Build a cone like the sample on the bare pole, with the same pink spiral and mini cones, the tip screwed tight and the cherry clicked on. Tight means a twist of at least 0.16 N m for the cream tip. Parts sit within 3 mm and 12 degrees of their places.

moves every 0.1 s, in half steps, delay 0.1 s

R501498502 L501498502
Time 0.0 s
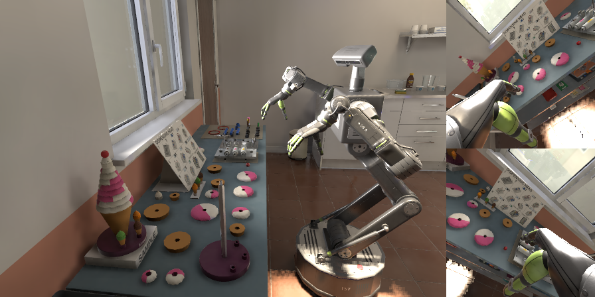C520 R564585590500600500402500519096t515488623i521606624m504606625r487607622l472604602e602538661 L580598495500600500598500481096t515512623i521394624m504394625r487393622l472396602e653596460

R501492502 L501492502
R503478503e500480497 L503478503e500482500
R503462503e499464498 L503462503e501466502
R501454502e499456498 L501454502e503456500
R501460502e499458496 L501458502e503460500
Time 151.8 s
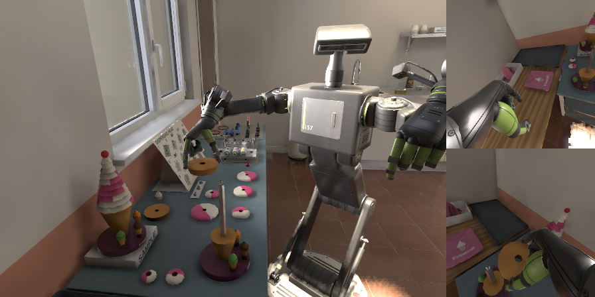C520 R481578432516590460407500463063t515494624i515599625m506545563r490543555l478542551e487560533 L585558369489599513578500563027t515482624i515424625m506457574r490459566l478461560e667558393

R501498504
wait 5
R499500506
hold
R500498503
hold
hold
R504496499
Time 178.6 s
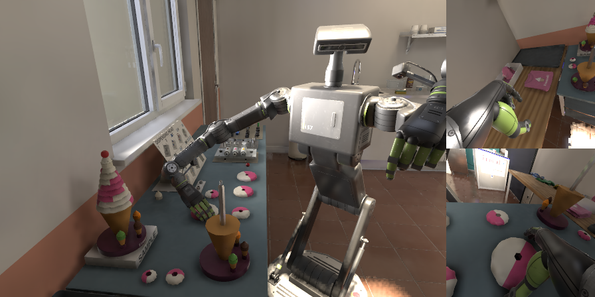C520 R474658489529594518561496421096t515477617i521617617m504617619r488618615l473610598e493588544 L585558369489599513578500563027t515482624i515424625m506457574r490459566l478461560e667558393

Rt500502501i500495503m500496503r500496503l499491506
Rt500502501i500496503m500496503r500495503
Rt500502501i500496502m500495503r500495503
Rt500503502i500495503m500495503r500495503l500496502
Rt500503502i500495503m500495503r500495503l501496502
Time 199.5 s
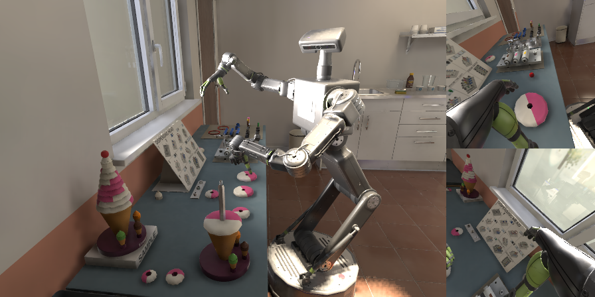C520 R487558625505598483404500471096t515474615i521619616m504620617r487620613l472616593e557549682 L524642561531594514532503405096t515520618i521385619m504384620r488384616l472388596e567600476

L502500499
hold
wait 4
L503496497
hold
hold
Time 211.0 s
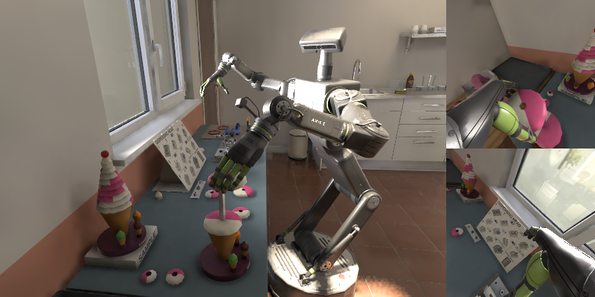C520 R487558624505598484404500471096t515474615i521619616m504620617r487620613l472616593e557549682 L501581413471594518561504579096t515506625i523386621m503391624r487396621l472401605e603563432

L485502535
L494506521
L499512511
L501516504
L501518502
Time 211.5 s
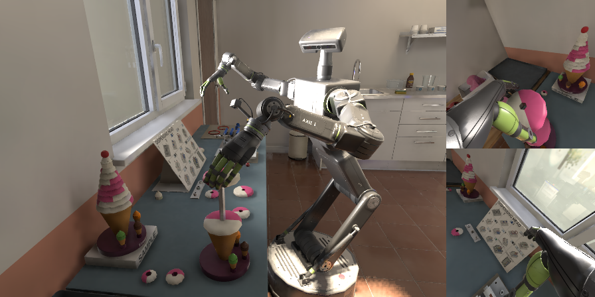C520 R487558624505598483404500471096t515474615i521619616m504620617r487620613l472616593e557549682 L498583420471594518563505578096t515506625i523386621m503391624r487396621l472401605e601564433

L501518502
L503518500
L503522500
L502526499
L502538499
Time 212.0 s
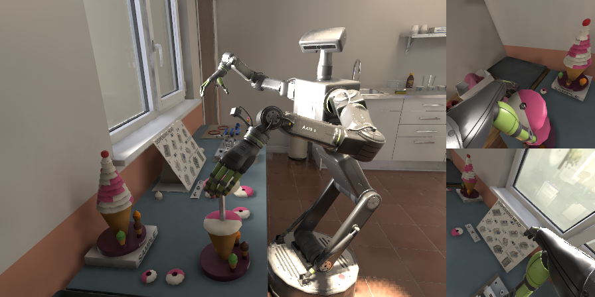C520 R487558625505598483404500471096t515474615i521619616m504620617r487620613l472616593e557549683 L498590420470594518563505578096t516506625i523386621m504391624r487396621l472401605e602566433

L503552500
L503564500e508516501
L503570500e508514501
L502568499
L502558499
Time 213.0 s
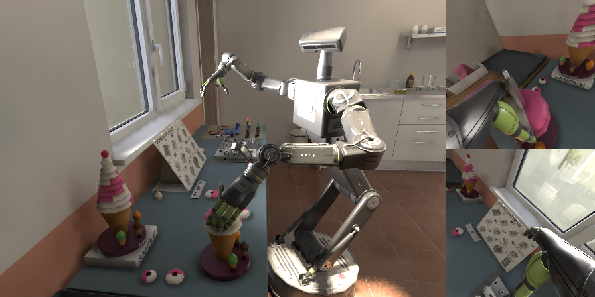C520 R487558625505598483404500471096t515474615i521619616m504620617r487620613l472616593e557549683 L498617420471594518563505578096t516506625i523386621m504391624r487396621l472401605e605574434

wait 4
L502496499
hold
hold
L502500499t499494501i500498499m500505501r500501500
Lt500499500i501500500m500500501r500499500
Lt500502500i500498499m500498499r500497500l500498499
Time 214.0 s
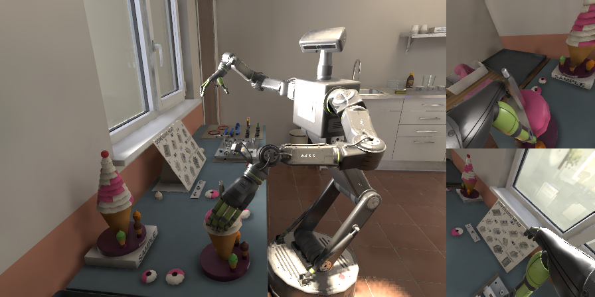C520 R487558625505598483404500471096t515474615i521619616m504620617r487620613l472616593e557549682 L498617420471594518563505578096t515507624i523385620m504391625r488397621l472401605e605574434

Lt500503499i500496497m500496497r500495500l500497498
Lt500509496i499492494m500491493r500489495l500489493
Lt499514494i499500499m500495497r500491496
Lt499509495i499504501m500499499l500492495
Lt500503498i499506503r500499500
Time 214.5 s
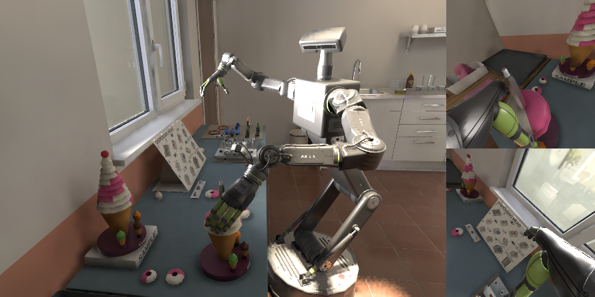C520 R487558624505598483404500471096t515474615i521619616m504620617r487620613l472616593e557549682 L498617420470594518563505578096t515519620i522381617m504383620r487385617l472390599e605574434

Lm500502501
L503498503
hold
L501498502
hold
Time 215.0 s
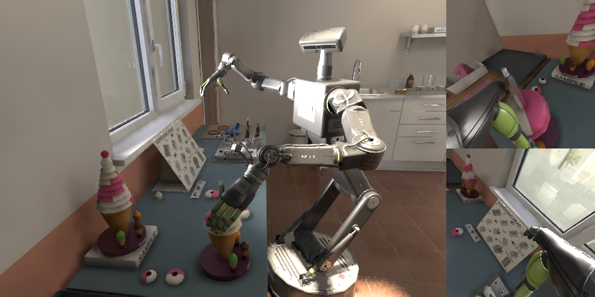C520 R487558624505598483404500471096t515474615i521619616m504620617r487620613l472616593e557549682 L498617420471594518563505578096t516520619i521386619m504386621r487385617l472389597e605574434

L501498502
L503494500
L504486499
L507470496
L509452498500502500500
L507434502500508500500
L496418508500520500500
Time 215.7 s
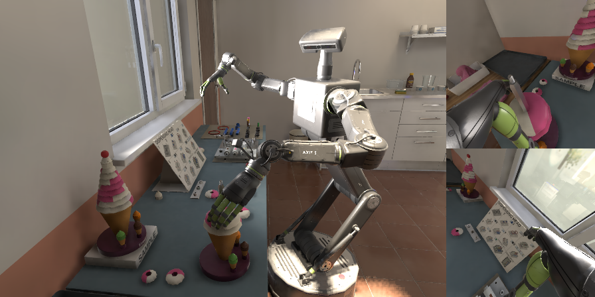C520 R487558624505598483404500471096t515474615i521619616m504620617r487620613l472616593e557549683 L499611419471594518563505577096t516520619i521386619m504386621r487385617l472389597e606572433

L486410517501534502500
L476410530503546500500
L469420541503548500500
L467436548503546500500
L472456554500542500500
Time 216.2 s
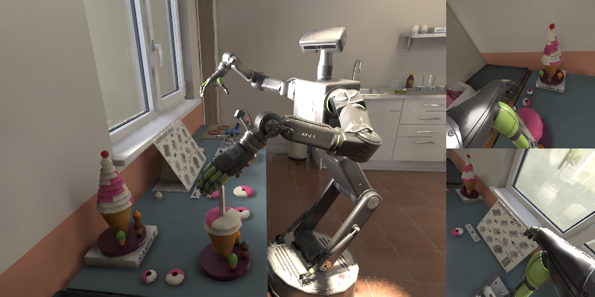C520 R487558624505598483404500471096t515474615i521619616m504620617r487620613l472616593e557549682 L493587427479593530587504549096t516520619i521386619m504386621r487385617l472389597e595566435

L477474557500538500500e459488516
L484494562501536502500
L487510570503540500500
L495530576502546499500
L500546582502550499500
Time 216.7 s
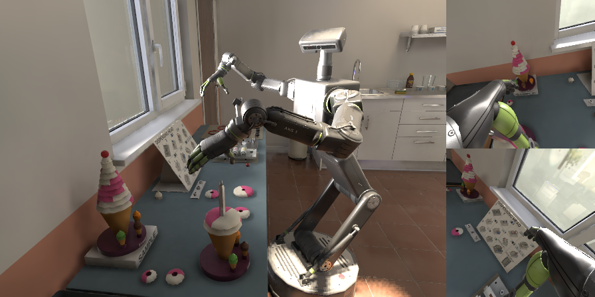C520 R487558625505598483404500471096t515474615i521619616m504620617r487620613l472616593e557549683 L488585445492593536599503513096t516520619i521386619m504386621r487385617l472389597e586567439

L507556585502554499500
L512558584502554499500
L515562581502554499500
L519564580503556497500
L520562582503556497500
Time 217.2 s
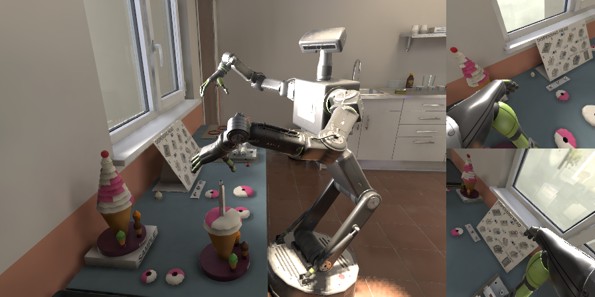C520 R487558625505598483404500471096t515474615i521619616m504620617r487620613l472616593e557549682 L490600465511592536595502467096t516520619i521386619m504386621r487385617l472389597e580574445

L522560580502556499500
L525558581500554497500
L527556584500554497500e461516544
L528554585500554497500e461514547
L530552584499554498500
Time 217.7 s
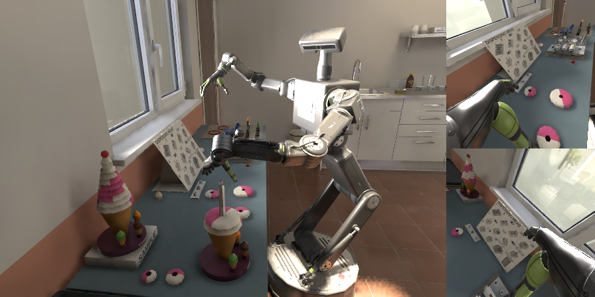C520 R487558625505598483404500471096t515474615i521619616m504620617r487620613l472616593e557549683 L498618490532591525561500420096t516520619i521386619m504386621r487385617l472389597e568581458

L531552586499556498500
L533550587500556497500
L536550585500552497500
L536548579499546498500
L534544567499536498500
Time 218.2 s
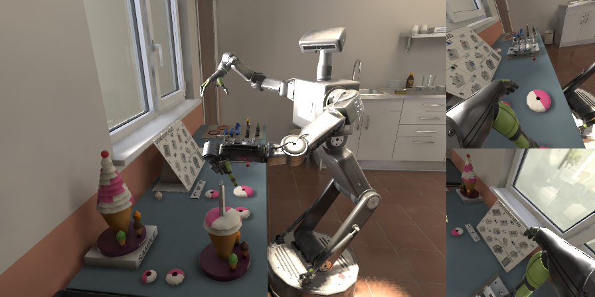C520 R487558625505598483404500471096t515474615i521619616m504620617r487620613l472616593e557549683 L507633513542590505513499401096t516520619i521386619m504386621r487385617l472389597e559587475

L529538551500524500500
L524530532500512500500
L517518517
L508510506
L504504502
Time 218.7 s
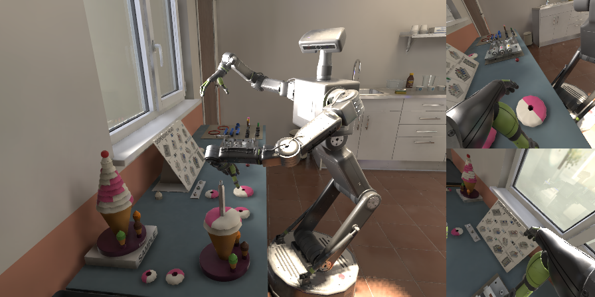C520 R487558625505598483404500471096t515474615i521619616m504620617r487620613l472616593e557549682 L513641524543590497497499400096t516520619i521386619m504386621r487385617l472389597e559591480

hold
L504498499
hold
hold
L502498499
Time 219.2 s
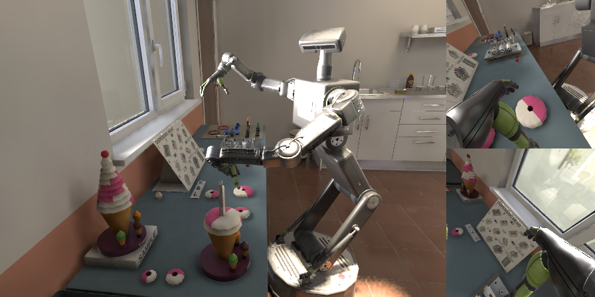C520 R487558625505598483404500471096t515474615i521619616m504620617r487620613l472616593e557549682 L513642524543590498498499400096t516520619i521386619m504386621r487385617l472389597e559591479

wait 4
L505498496
hold
hold
hold
Li499501501m500501500
Lt500498501i498503502m500516502r500508502
Lt500496503i496506503m500547492r500541500l501521509
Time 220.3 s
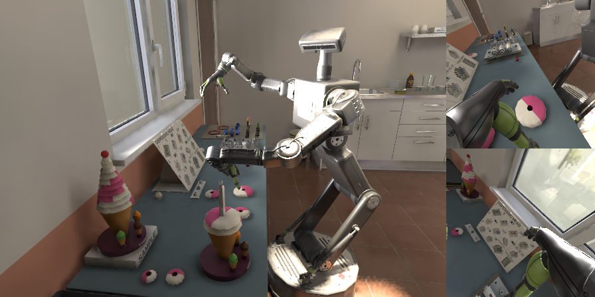C520 R487558625505598483404500471096t515474615i521619616m504620617r487620613l472616593e557549682 L513642524543590498498499400096t516520619i521386620m504387621r487385617l472389597e559591479

Lt499494504i495507504m501561469r502569475l505555503
Lt500493504m502548455r502559454l507568475
Lt500496502m502523465r503530453l505546453
Lr501506474l503516463
Lm501502494l501501484
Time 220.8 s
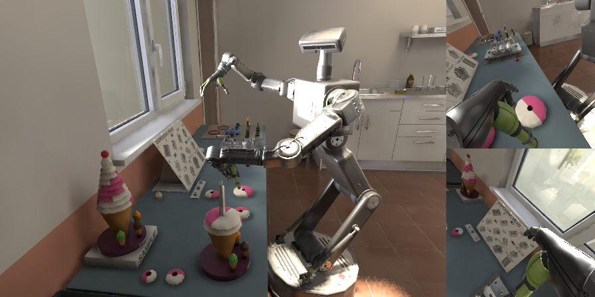C520 R487558625505598483404500471096t515474615i521619616m504620617r487620613l472616593e557549682 L513642524543590498498499400073t515512623i516394623m506456578r490460572l478462568e559591479

Lr500499497l501500496
Lr500500498
hold
hold
L506502501
L512510505
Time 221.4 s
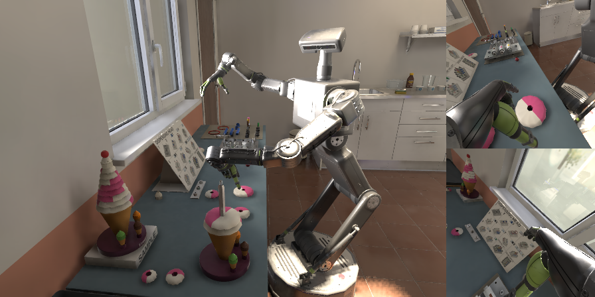C520 R487558625505598483404500471096t515474615i521619616m504620617r487620613l472616593e557549682 L513642524543590498498499400072t515512623i516394623m507457574r490460566l479462560e559591479

L520518509
L523526512
L523534512e508514501
L520536512
L514534507
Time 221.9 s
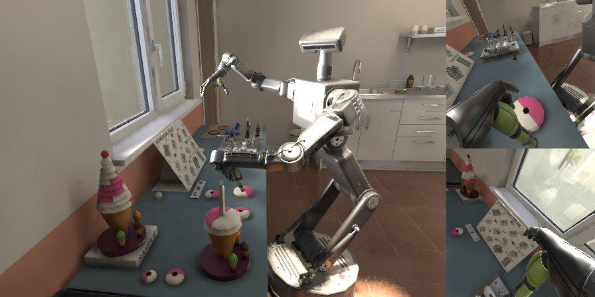C520 R487558625505598483404500471096t515474615i521619616m504620617r487620613l472616593e557549683 L518650527543590498498499400072t515512623i516394623m507457574r490460566l479462560e563596479

L507530502
L503524500
L502518499
L503512497
L503508497
